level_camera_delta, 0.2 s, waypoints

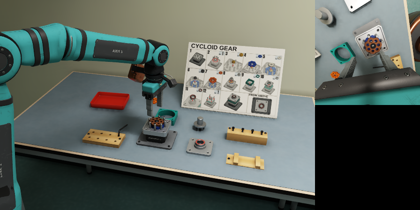R -14 626 1083, 0 100 1, -46 0 -89, 69. Camera 749, 0 49 87, 100 1 0

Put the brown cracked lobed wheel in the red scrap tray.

R495506481499481500497
